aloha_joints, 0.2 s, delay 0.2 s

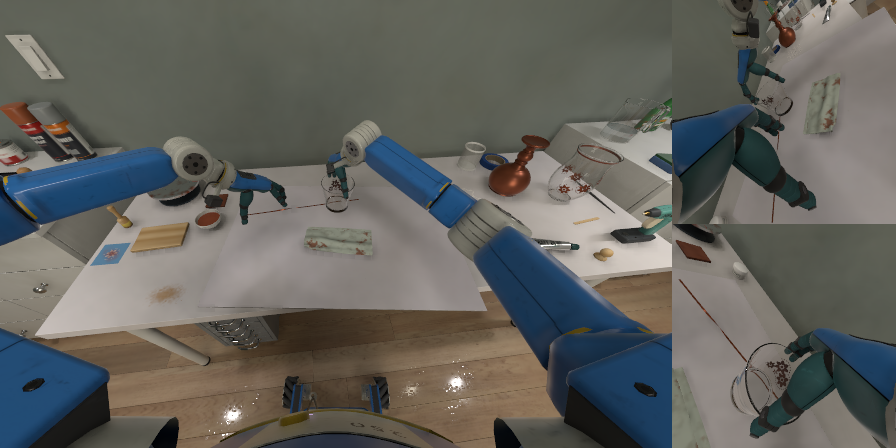R joints 64 23 -45 68 46 -67 23, 719 -4 134, 0 0 -100, 91 41 0, 96, tips 15 -15 122, 21 106 123, 4 102 126. L joints 63 75 -65 106 94 -46 -9, 570 197 157, 0 0 -100, -63 78 0, 96, tips 15 12 123, 21 -104 125, 4 -106 125. Torso joints 552. Base. Head 0 48. Camera 133 2 591, 67 0 -74, 0 -100 0
[1.094, 1.305, -1.137, 1.857, 1.640, -0.809, -0.150, 1.00, 0.015, 0.012, 0.123, 0.021, -0.104, 0.125, 0.004, -0.106, 0.125, 1.122, 0.405, -0.782, 1.181, 0.800, -1.171, 0.402, 1.00, 0.015, -0.015, 0.122, 0.021, 0.106, 0.123, 0.004, 0.102, 0.126, 0.552, 0.000, 0.000, 0.000, 0.002, 0.836]

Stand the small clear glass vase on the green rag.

[1.094, 1.306, -1.137, 1.859, 1.639, -0.808, -0.149, 1.00, 0.015, 0.012, 0.123, 0.021, -0.106, 0.125, 0.004, -0.107, 0.125, 1.126, 0.408, -0.780, 1.187, 0.802, -1.178, 0.404, 0.93, 0.016, 0.006, 0.126, 0.020, 0.095, 0.127, 0.004, 0.094, 0.126, 0.552, 0.000, 0.000, 0.000, 0.002, 0.836]
